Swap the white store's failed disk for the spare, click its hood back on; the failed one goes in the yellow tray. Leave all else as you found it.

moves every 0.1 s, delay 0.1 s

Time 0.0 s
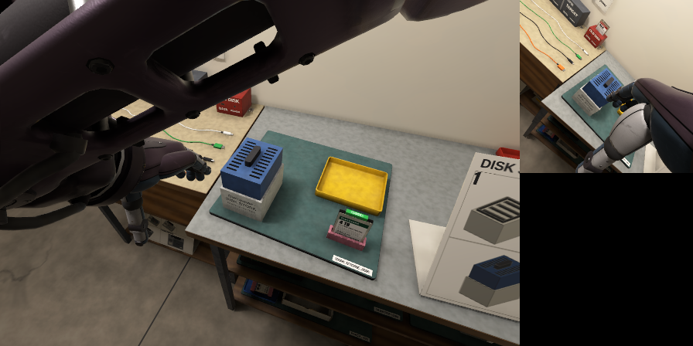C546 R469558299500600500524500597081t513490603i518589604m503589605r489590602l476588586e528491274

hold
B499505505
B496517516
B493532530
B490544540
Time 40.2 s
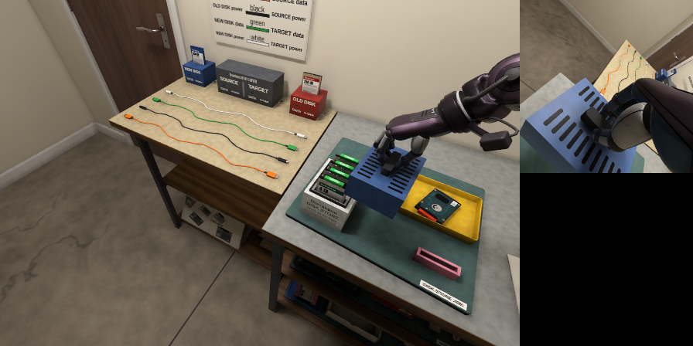C546 R556579344499600500412500547011t514528604i517552605m503551605r490548602l476548592e599535273

R469501535
R475502526
R483501516501499500500
R491500507
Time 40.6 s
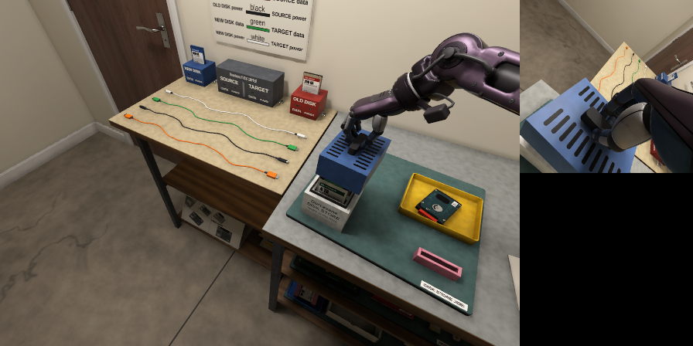C546 R545580355499600499411500545011t514528604i517552605m503551605r490548602l476548592e588536284

Rt500521491r500497499
hold
R499499499
R498500499
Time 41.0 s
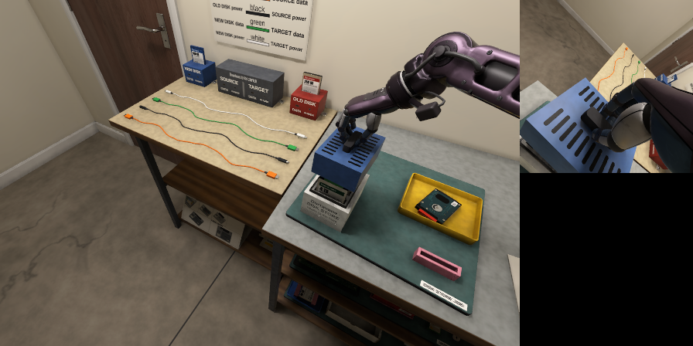C546 R545580356499600500411499545011t514528604i517552605m503551605r489549602l476548592e587536285

R498506498500498500500
R498514497500497501500
R499519494502497502500
R500520491505498502500
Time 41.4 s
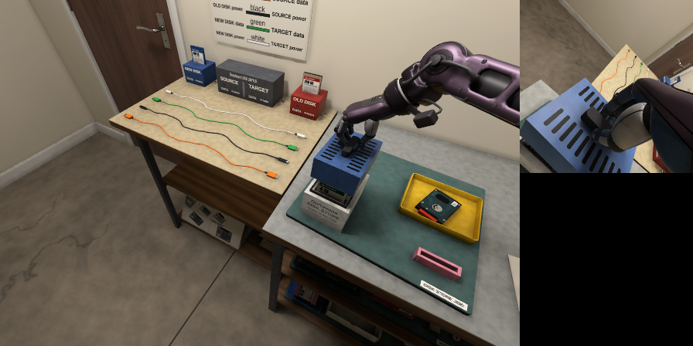C546 R544585355498600501409498542011t513528604i517552605m503551605r489549602l476548592e589539284

R501517491506499502500
R500512492505499502500t499520492
R499506496503500501500
hold
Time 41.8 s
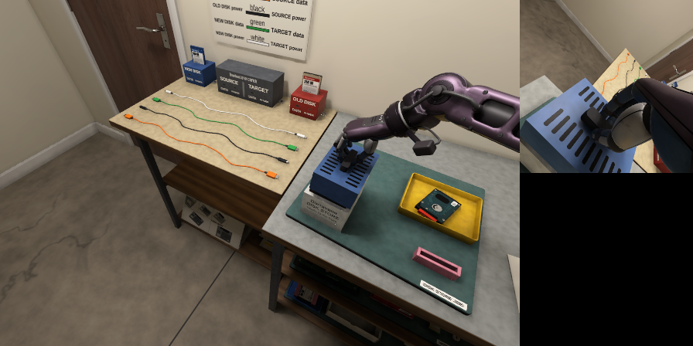C546 R545591352495600508409492541011t513528604i517552605m503551605r489549602l476548592e593543281

R499500499500500500500
hold
R499499499
R498501499501500500500
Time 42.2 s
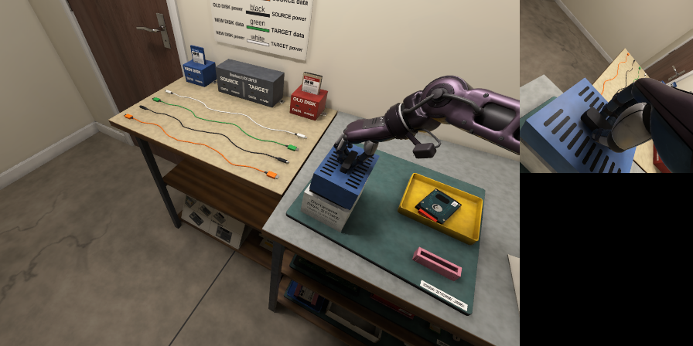C546 R545591352495600508409492541011t513528604i517552605m503551605r489549602l476548592e594543281

R498504500
R499506500501500501500
R499505500
R499503501
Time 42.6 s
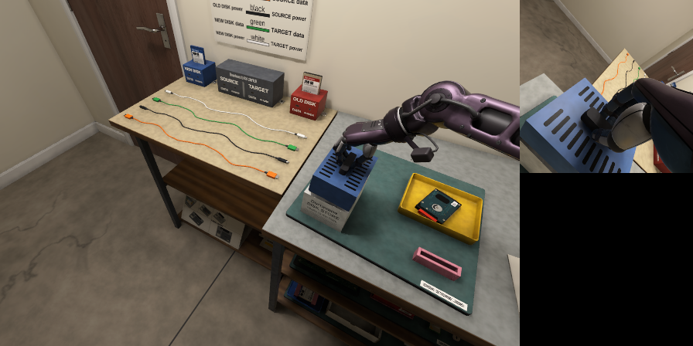C546 R545593352494599509409491541011t513528604i517552605m503551605r489549602l476548592e594544281

R498501503
R497500504
R496500505499500499500
R497501505497500498500
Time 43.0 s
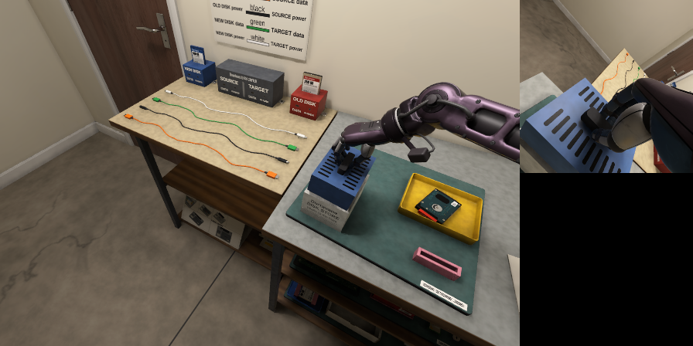C546 R544594354494599508409491541011t513528604i517552605m503551605r489549602l476548592e592545282

R496503504495500498500
R497504503494500498500
R497505501495500498500
R498504500
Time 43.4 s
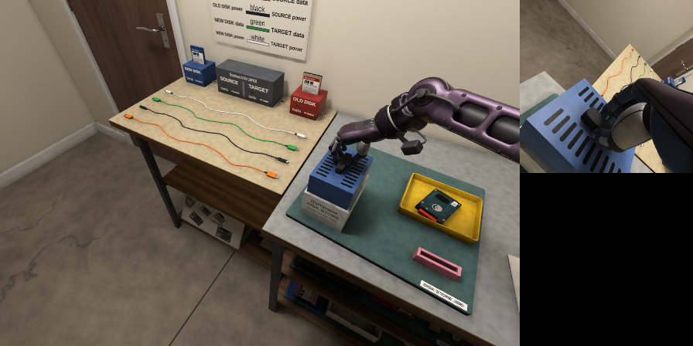C546 R544595356497600501409497541011t513528604i517552605m503551605r489549602l476548592e589545285

R499505499
hold
Rt499521492m501497499
R498501499
R498499499
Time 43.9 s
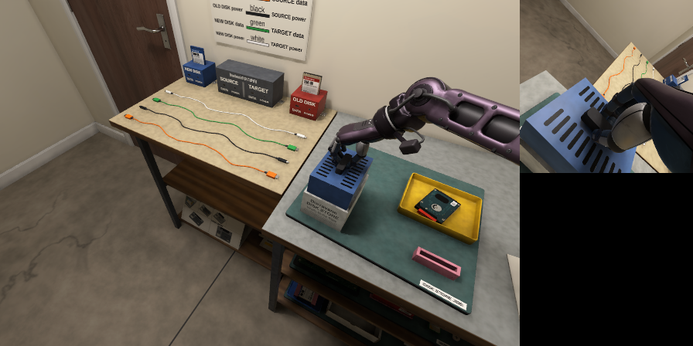C546 R544596356497600501409497541011t513528604i517552605m504551605r489548602l476548592e588545287

R498498499
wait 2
R498500499500500500500t499514495i500491497m500498499r500498499
R498501499t500503499i500498500m500499500r500499500
Rt500498500i500502500m500502500r500502500l500502500
R497499499t500499500i500501500m500501500r500501500
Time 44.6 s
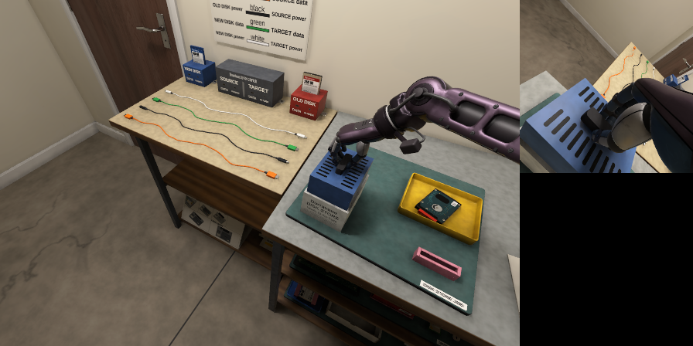C546 R544596355497600500409498541013t513526605i517552606m504551605r489548602l476548592e588545286

R498491499t500498500i500503500m500503500r500503500l500503500
R498482498t500500499i500501500m500502500r500502500l500501500
R496471495t500490500i500510500m500510500r500512500l500511500
R494464491t500494500i500506500m500506500r500509500l500510500
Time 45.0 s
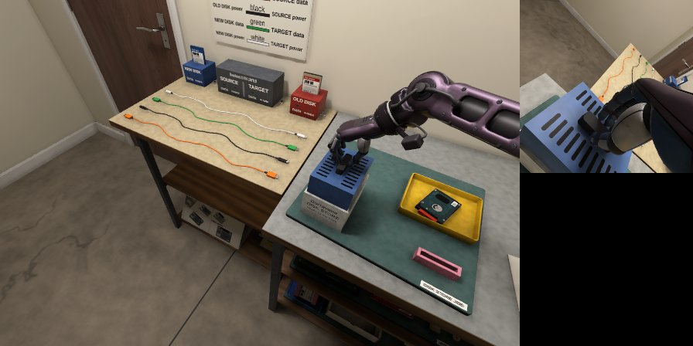C546 R543592355497600500409498541017t513524604i517555606m504553605r489551602l476551592e588543286

R489463484t500484500i500515499m500516500r501514500l500517500e505475490
R484466477t500496500i500504500m500505500r500505500l500511500
R483470475t500487500i500513500m500514500r500513500l501514499
R484473477t500496500i501504500m500504500r500506500l501504500
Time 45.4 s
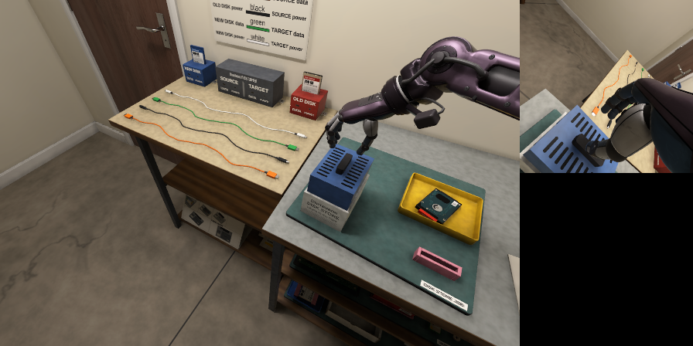C546 R540578349498600500409498541043t513512605i517567605m504567605r490565602l476568592e590533282

R487480482t500486500i501514500m500515500r500516499l501508498
R490486487t500482498i500515499m500517500r500519500l500511495
R494493493t500485498i500512499l500511495
Ri500507499l500507496
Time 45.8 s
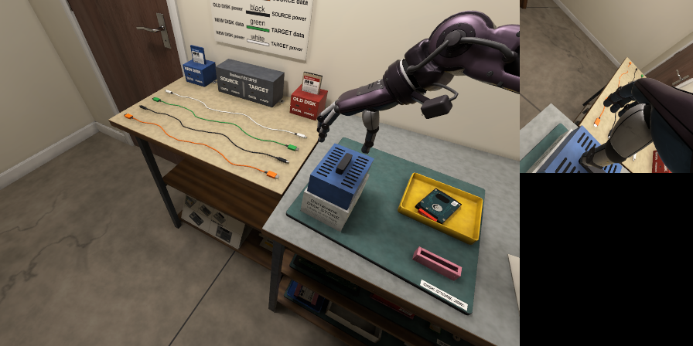C546 R535569341498600500409498541072t512498605i518582606m504582606r489582603l477580590e592527278

Rr500502499l499506497
R499499500
hold
hold
